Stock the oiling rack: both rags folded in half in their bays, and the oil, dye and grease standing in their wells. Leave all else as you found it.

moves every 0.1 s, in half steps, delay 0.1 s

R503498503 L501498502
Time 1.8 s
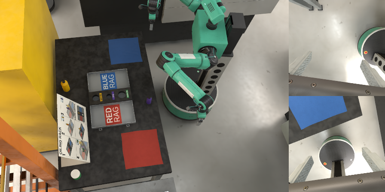C562 R532895618500600500502500600110e556864705 L607904427500600500502500600110e551849500

B503501502
B512503506
B524506512
B534508517
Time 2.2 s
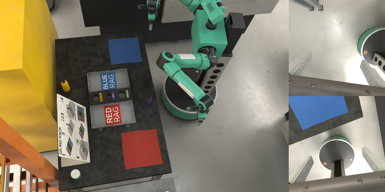C562 R529895616500600500501500600110e553864703 L606904426500600500501500600110e549849499

B542511522
B548513525
B551514527
B551513527
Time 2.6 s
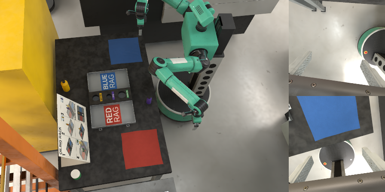C562 R507895602500600500494500600110e528864692 L597904417500600500494500600110e538849488

L504498502 B548512525
R505498503 B544511523
B536510519
B526507513
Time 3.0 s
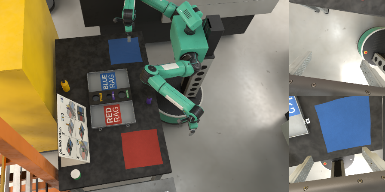C562 R486895586500600500487500599110e499864676 L590904408500600500487500599110e525849473

B514504508
hold
hold
hold
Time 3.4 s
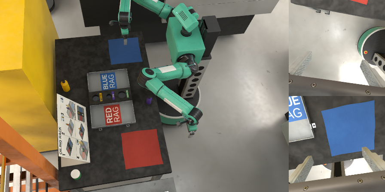C562 R482895581500600500484500599110e490864670 L589904406500600500485500599110e521849468

hold
hold
hold
hold
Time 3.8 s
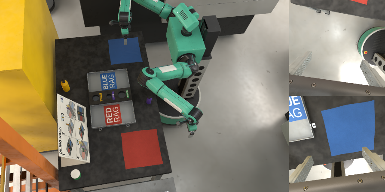C562 R481895581500600500484500599110e490864670 L589904406500600500485500599110e521849468

hold
hold
hold
R505504506500500500497e502498506 L483498517
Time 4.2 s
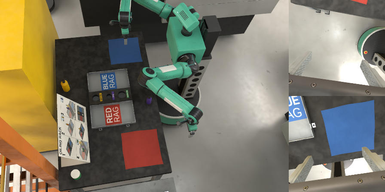C562 R482895581500600500484500599110e490864670 L589904406500600500485500599110e521849468

R512510511500500500493e506494513 L464496535
R516514516e506500516 L453494547
R517516517500500500496e506506516 L449494551
R518518516500500500500 L443494553
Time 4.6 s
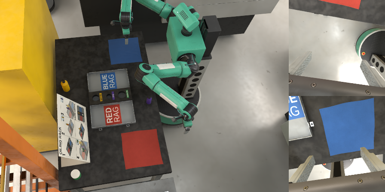C562 R484898583500600500484500599099e491863673 L581904413500600500485500599110e516850476

R518518516500500500495 L438494557
R520520517 L436494561
R520522517500500500494 L433496563
R521522519 L430494566
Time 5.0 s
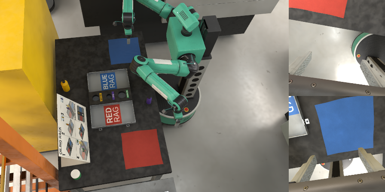C562 R488903586500600501484500599088e492865677 L566903426500600500485500599110e508855494

R521522519500500500495 L427494569e482524606
R521522519 L425494570
R522522520498500501494 L424494571
R522524520 L423496570
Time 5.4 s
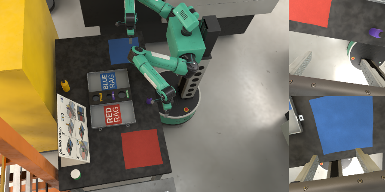C562 R492908590500600500484500599077e493868681 L549902441500600500484500599110e504861517

R523524518500500500495 L424494568e495572585
R521524516 L429494565e483630545
R520522515 L445498546e482632513
R513514510 L474500519e492568499
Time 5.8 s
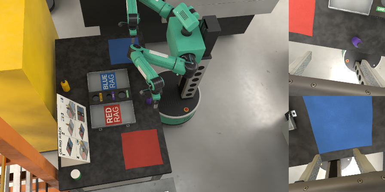C562 R496914595500600500484500599072e495872686 L533901456501600499484501599110e502878535

Le496520495
hold
L503500497
hold
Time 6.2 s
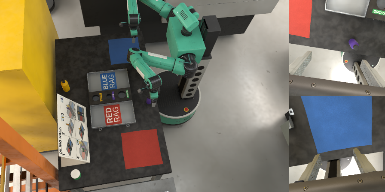C562 R497915596500600500484500599072e495872687 L531901457500600500485500599110e501887535

L504496499499500498500
L513486494496502498500
L526472491493506495500e497500484
L543454485491508489500e495496473
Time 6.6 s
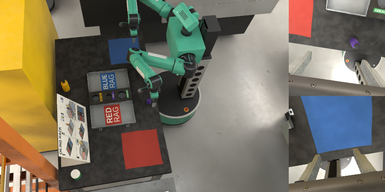C562 R497915596500600500484500599072e495872687 L533899457501600498486502599110e501886534

L560438484489508483500e494496461
L573422488488510479500e494490453
L588410497488510476500e494490443
L600402513490510472500e496490436
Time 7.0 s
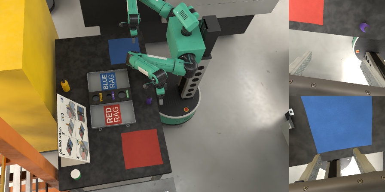C562 R497915596500600500484500599072e495872687 L546884454514598489494512599110e500884526

L605394532493508467500e498490432
R503498500 L603394552499504464500e501488429
L598398574505500465500e504490424
L585408593509496467500e507492421
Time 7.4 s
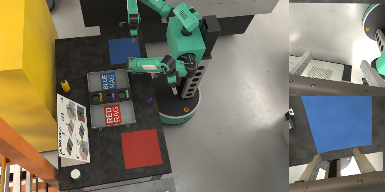C562 R497915596500600500484500599072e495872687 L568861463536592484503516599110e500880511

L570418609514492470500e510492421
L552432618519488476500e514492423
L529448622522486482500e517494426
L509460617521486488500e517496433
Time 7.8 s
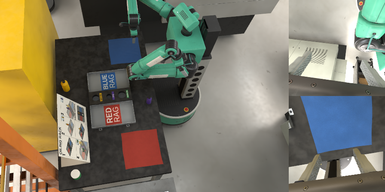C562 R497915596500600500484500599072e495872687 L581845488554584496499506600110e502877494

L496474608519486492500e518498441
L486486592517486496500e516500448
L482492575516488500500e514500454
L481498555511492501500e512502467
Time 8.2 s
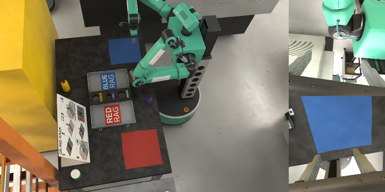C562 R497915596500600500484500599072e495872687 L579840510558581511490493599110e506874482

L485500536508494501500e508504478
L494500518e505504488
hold
L503498500501498502500
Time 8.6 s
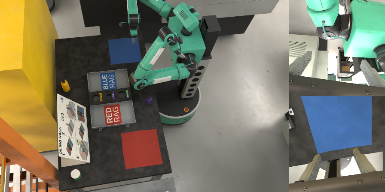C562 R497915596500600500484500599072e495872687 L576840517557580517487489598110e508874477

L503498500
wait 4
L504498499
hold
hold
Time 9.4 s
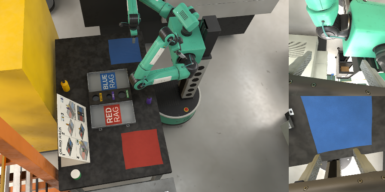C562 R497915596500600500484500599072e495872687 L576840517557580518486488598110e508874476

hold
L501500504
L496500514503498500500e502504493
L486502527504496502500e507502481
L473506543507492505500e513502471
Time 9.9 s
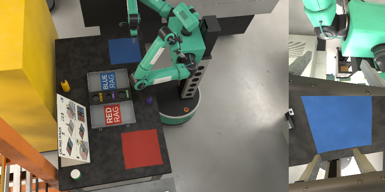C562 R497915596500600500484500599072e495872687 L575840519556580519485487598110e508874476

L458510556511490507500e516500463
L439518564512488511500e521500454
L420530564513486515500e529500447
L401542559511486519500e535502439
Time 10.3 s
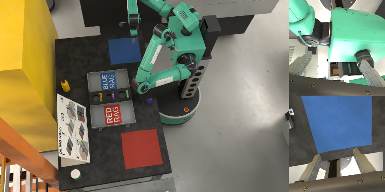C562 R497915596500600500484500599072e495872687 L564843532549582529479479595110e512873468

L379552546508486525500e540500435
L364568527503486529500e546502433
L355582501500486531500e552504431
L350592474494490534500e555504431
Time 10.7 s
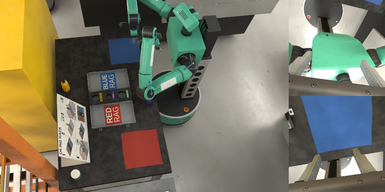C562 R497915596500600500484500599072e495872687 L536857540531588536474471592110e520873455

L355600444486494533500e558504436
L368604420480496529500e559506440
L384602401475498526500e558508444
L405598389474502522500e556506451
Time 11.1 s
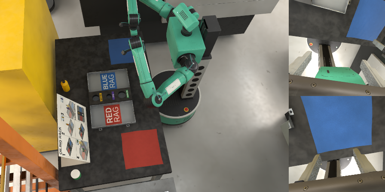C562 R497915596500600500484500599072e495872687 L505879526510596526477476594110e533874441

L427590387474506516500e552508459
L444578393475506510500e544508466
L462564407478506508500e536506475
L477548425481506505500e529504481
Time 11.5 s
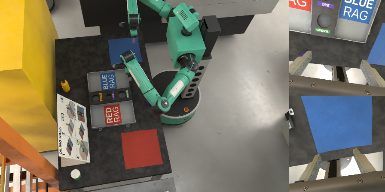C562 R497915596500600500484500599072e495872687 L489899502502600508483492598110e544875432

L489532449487504503500e517504489
L495514475
L499504493497500503500
hold
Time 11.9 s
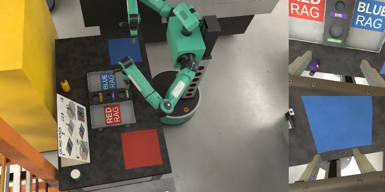C562 R497915595500600500484500599072e495872687 L487905493500600501485499599110e549876429

hold
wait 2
L503496503
hold
hold
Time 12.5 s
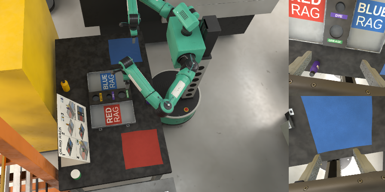C562 R497915596500600500484500599072e495872687 L487905493499600500485500599110e549876429

L501498502
hold
R503500500500500500503 L500498503500500500493
R504504502 L489504530
R505508503500500500494 L473512564500500500489
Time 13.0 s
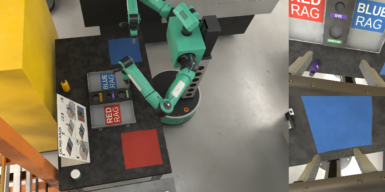C562 R498915595500600500484500599075e495872687 L486905494499600500485500599103e549876429

R505514506 L464518582
R506516508499500498494 L464518585500500500493
R508518506 L467518582500500500500e437494555
R508518504 L467518579500500500493e441494557
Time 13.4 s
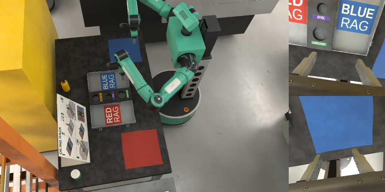C562 R498919597501600500484500599068e495874688 L478909511500600500485500599088e535876438

R509518505 L467518577e445500556
R508520506500500500495 L469520575501500502493
R508522506 L471520574
R509524505 L474522571500500500493
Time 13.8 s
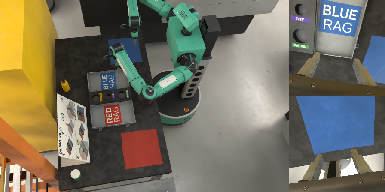C562 R500923598501600500484500599063e496876690 L471914528500600500485500599074e523875451

R509524505 L475522570
R509524505500500500495 L478522570501500502493
R509524505 L481524568
R509526505 L481526565500500503497
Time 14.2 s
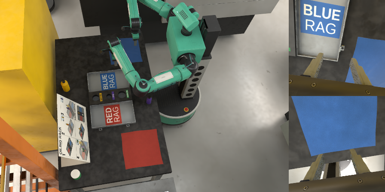C562 R501929599501600500484500599058e496879691 L465919544501600500485500599060e514877464

R509526505 L482526562
R512526505500500500495 L486526561
R511526504e502508506 L486528561
R509524505 L485528560500500500496
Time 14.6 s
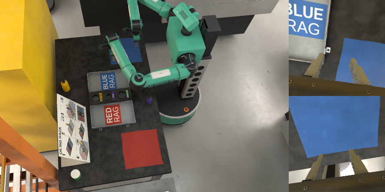C562 R503936600501600500485500599053e497883692 L461926559500600500485500599057e507879477

R509522505 L486530558
R511522504500500500496 L488532557
R508522504 L488532554
R509522505 L489532553501500502495
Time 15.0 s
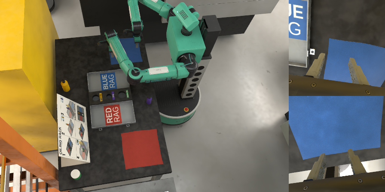C562 R505941602501600500484500599049e497885693 L457933572500600499485501599053e502883489

R509520505 L491532552
R510518502500502500497 L492534553
R507518502 L492536553
R507518502 L493536550501500502496
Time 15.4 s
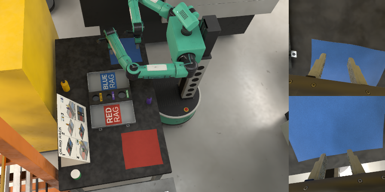C562 R506946603501600500485500599046e498888695 L454941584500600499485501599048e500887501

R507516502 L496538548
R506512501 L496538545
R506506501 L499524530
R504502499500500500503
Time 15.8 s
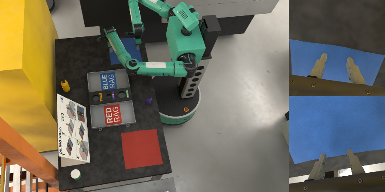C562 R507950603501600500485500599046e498890695 L453949595500600500485500599044e499891513

R503498497501500502503
R500498497501500502495
L502498499
hold
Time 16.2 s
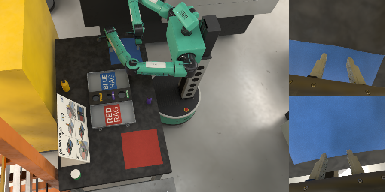C562 R507950603501600500485500599044e498891695 L453950595500600500485500599044e499892514

hold
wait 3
R503496497 L502498496
R505496496
L502498496
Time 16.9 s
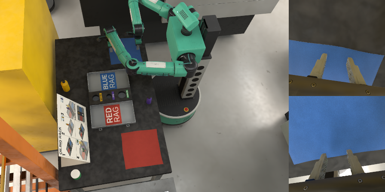C562 R507950603501600500485500599044e498891695 L453950595500600500485500599044e499892514

hold
hold
R503506500 L504506499
R503514500 L506514498
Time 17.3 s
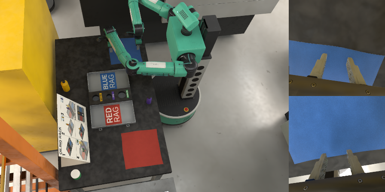C562 R507949603501600500485500599044e498891695 L452950595500600500485500599044e499892514

R502520499 L503518497
R503524497 L503522497
R503526497 L503524497
R502524499 L503524497
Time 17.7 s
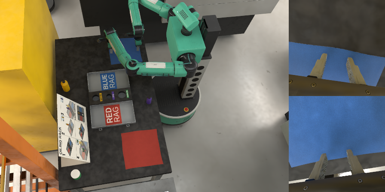C562 R508954603501600500485500599044e498893695 L453954595500600500485500599044e499894514

R502520499 L503520500
R502516499 L503516500
R502508499 L504508499
R502508499
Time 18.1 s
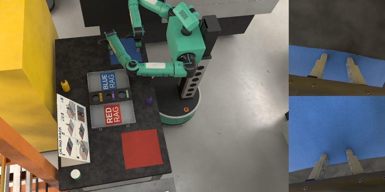C562 R507958603500600500485500599044e498896695 L453958595499600500485500599044e499896514

hold
hold
R502506499500500500490 L503508500500500497490
R502504499500500500490 L503506500500500497490
R502504499500500500490 L503506497500500500490
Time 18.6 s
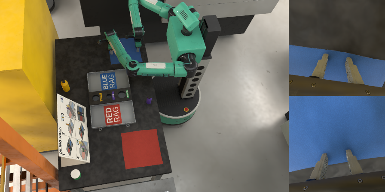C562 R507958603500600500485500599035e498896695 L453958595500600500485500599035e499897514

R502504499500500500490 L503506497500500500490
R502504499500500500490 L503506497502500499491
hold
hold
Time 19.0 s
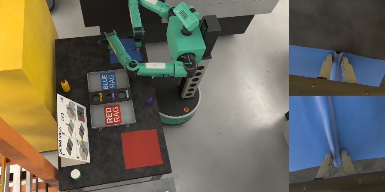C562 R507958603500600500485500599023e498896695 L453958595499600500485500599021e499897514

R503504500500500500490 L502506499499500498490
hold
R503504500500500500497 L503506500
L503506500500500500497
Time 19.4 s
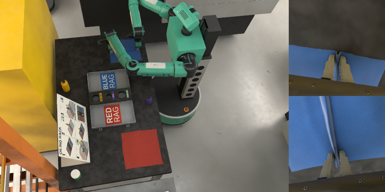C562 R507958603500600500485500599011e498896695 L453958594500600500485500599012e499897514

hold
L503506497502500499503
R503504497500500500495 L503506497502500499495
R503504497502500499495 L503506497500500500495
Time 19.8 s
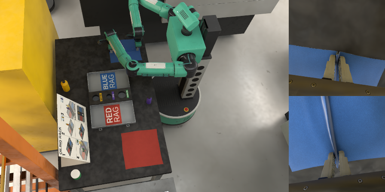C562 R507958603500600500485500599003e498896695 L453958595500600500485500599011e499897514

hold
hold
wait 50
R502486499e501486504 L502490499
R503468497 L502472499
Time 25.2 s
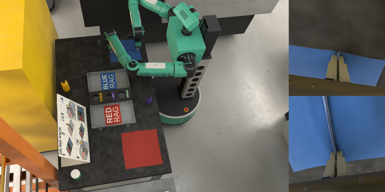C562 R507958603501600500485500599003e498896694 L453958595499600500485500599003e499897514

R504458499 L504456499
R504452499 L503450497
R503444497 L500444497
R500440497 L502442496
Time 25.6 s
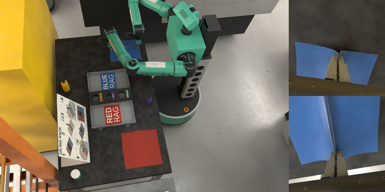C562 R508950603501600500485500599003e498891695 L453950595500600500485500599003e499891513

R501438494 L502436496
R499436493e502464496 L501434494
R499438493e502464496 L501438494e503472503
R498442491e501470494 L499444490
